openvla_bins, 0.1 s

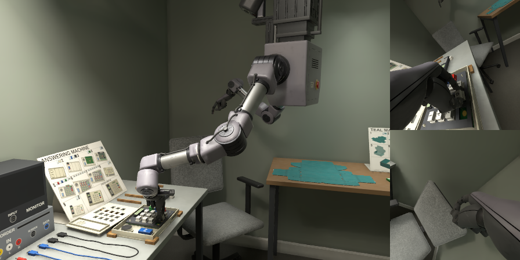R 180 -115 2012, 1 99 14, -83 -7 55, 0, tips 33 78 94, 26 110 121, 5 40 64, -11 37 59, -27 36 54. L -137 335 1181, 5 95 30, -2 30 -95, 6, tips 16 -31 125, 22 -59 126, 5 -44 67, -12 -42 59, -27 -39 54. Base. Camera 543, -1 -99 -14

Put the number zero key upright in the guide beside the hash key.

128 128 128 128 128 128 0 128 128 128 128 128 128 128 128 128 128 128 128 128 128 128 127 129 127 128 128 128 0 128 128 128 128 128 128 128 128 128 128 128 128 128 128 128 128 128 128
